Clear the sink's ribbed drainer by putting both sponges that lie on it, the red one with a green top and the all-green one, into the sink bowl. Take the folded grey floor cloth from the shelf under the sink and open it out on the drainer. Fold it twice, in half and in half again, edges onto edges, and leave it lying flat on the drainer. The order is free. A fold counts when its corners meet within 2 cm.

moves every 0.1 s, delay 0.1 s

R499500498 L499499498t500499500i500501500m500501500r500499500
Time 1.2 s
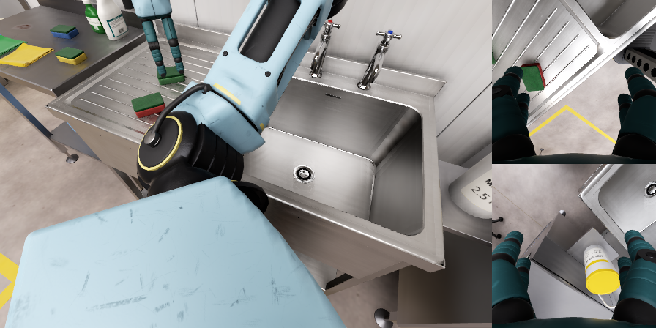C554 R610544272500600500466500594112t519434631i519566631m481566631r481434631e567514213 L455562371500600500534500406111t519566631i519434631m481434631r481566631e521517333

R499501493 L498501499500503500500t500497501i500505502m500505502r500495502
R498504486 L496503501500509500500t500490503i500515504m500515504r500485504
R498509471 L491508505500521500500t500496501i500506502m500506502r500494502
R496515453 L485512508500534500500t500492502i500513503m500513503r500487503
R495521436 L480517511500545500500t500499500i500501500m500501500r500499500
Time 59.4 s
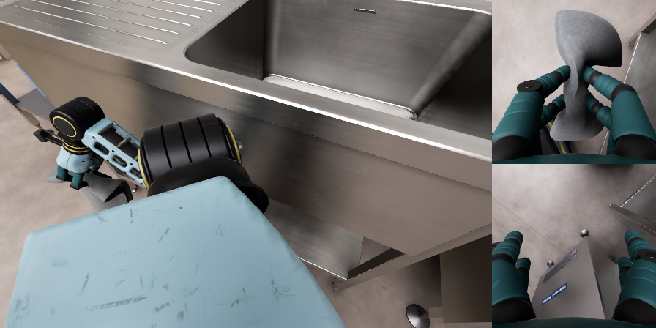C554 R606565205500600500465500594112t519434631i519566631m481566631r481434631e570514138 L389620328451587493515516598006t519513633i519491635m481487627r481517629e473613305

hold
hold
R500499500
hold
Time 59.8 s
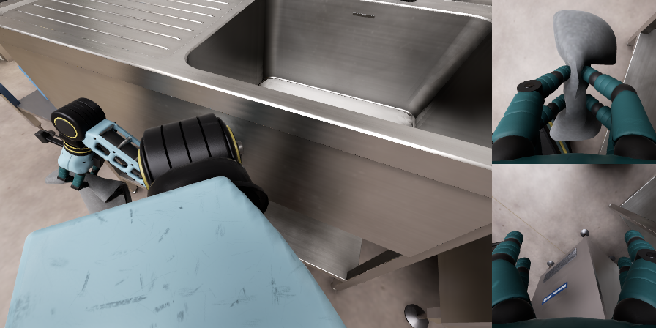C553 R608564205500600500467500594112t519434631i519566631m481566631r481434631e571513138 L392619331451587494516516597006t519513633i519491635m481487627r481517629e477613307

hold
hold
R499497500 L500498499
R499494500e500494500 L500494499e500495500
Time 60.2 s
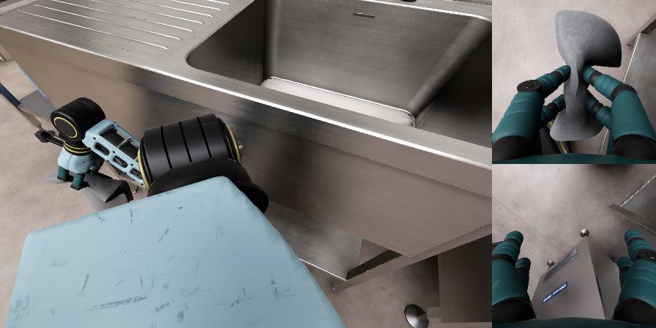C553 R608564205500600500467500594112t519434631i519566631m481566631r481434631e571513139 L392619331451587494516516597006t519513633i519491635m481487627r481517629e477613307

R499489499e500489500 L500489499e501489500
R500484499e500483499 L499484500e501483500
R500479499e500479499 L499479500e501479500
R500474500e500475500 L499475500e500475500
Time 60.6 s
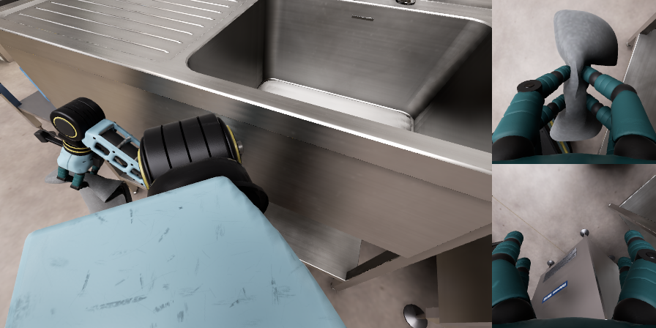C553 R603563206500600500467500594112t519434631i519566631m481566631r481434631e566511140 L387618332451587494516516597006t519513633i519491635m481487627r481517629e471611308

R499469500e500472500 L500470500e499472501
R499465500e499469501 L500465500e498470501
R499466499e499469500 L500465499e498470501
R500467499e499469500 L500466499e498470501
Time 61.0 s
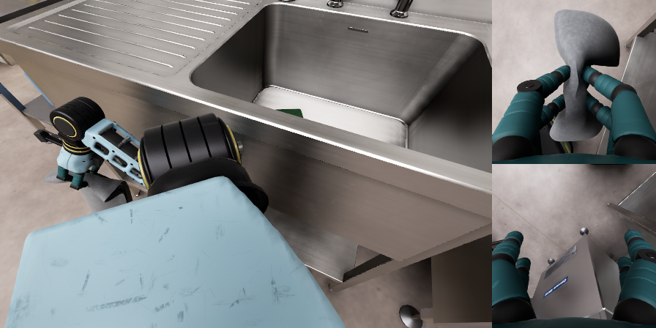C553 R607563207500600500466500594112t519434631i519566631m481566631r481434631e570512140 L390619331451587493515516598006t519513633i519491635m481487627r481517629e474612308

R500469499e500471500 L499469499e499471501
R500470500e500471500 L499470500e499471500
R500470500e500471500 L499470500e500471500
R499471500e500471500 L500471500e501471500
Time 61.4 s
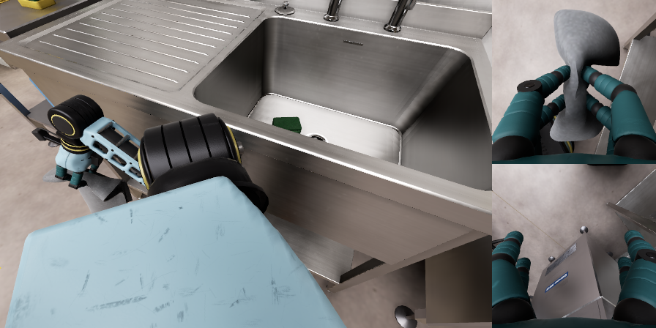C553 R606562206500600500466500594112t519434631i519566631m481566631r481434631e569512140 L390618332451587494516516597006t519513633i519491635m481487627r481517629e474612308

R499471499e500471500 L500471500e500471500
R499472499e500471500 L500472500e501472500
R500472499e500472500 L500472500e500472499
R500471500e500472500 L499471499e500472500
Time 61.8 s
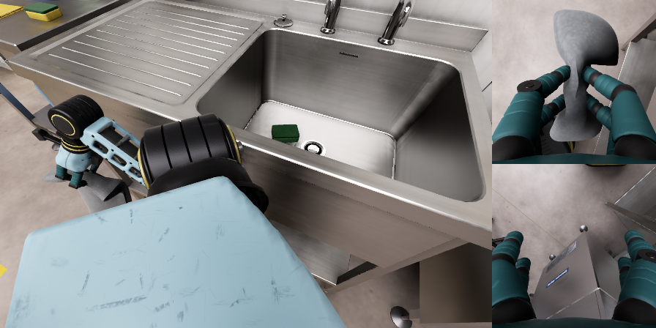C554 R607562204500600500467500594112t519434631i519566631m481566631r481434631e569512138 L391618331451587494516516597006t519513633i519491635m481487627r481517629e475612307

R500471500e500472500 L499471499e500472500
R499471500e500472500 L499471499e500472500
R499472499e500472500 L500472500e500472500
R499472499e500472499 L500472500e501472499
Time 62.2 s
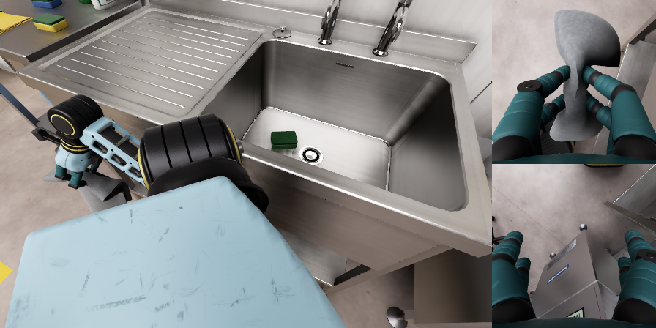C554 R606564205500600500466500594112t519434631i519566631m481566631r481434631e569513139 L390619330451587494516516597006t519513633i519491635m481487627r481517629e473613307

R500471499e500471500 L500471500e500471500
R500471499e500471500 L500471500e501471500
R500471500e500471500 L499471500e500471500
R499470500e500471500 L499470499e500471500
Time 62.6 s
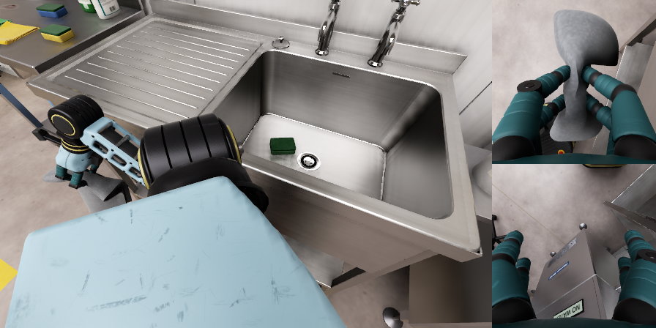C553 R605561206500600500466500594112t519434631i519566631m481566631r481434631e568511139 L389616331451587494516516598006t519513633i519491635m481487627r481517629e473610308

R499471500e500471500 L499471499e500471499
R499470499e500470500 L500470499e500471500
R500470499e500471500 L500470500e500471500
R500471499e500471500 L500471500e500471500
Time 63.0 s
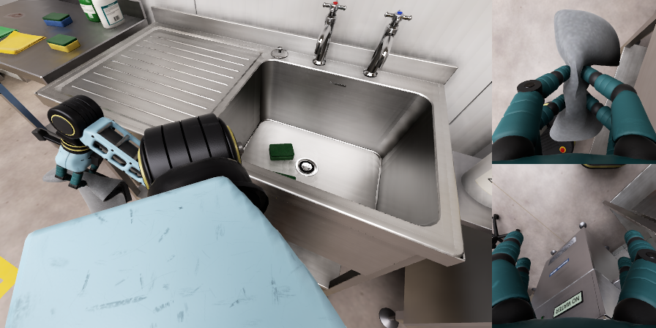C553 R606563207500600500465500594112t519434631i519566631m481566631r481434631e570512140 L388618330451587493514516598006t519513633i519491635m481487627r481517629e472612307

R500471499e500471500 L500471500e500471500
R499471500e500471500 L499471499e500471500
R499471500e500471500 L499471499e501471500
R499471500e500471500 L499471499e500471500
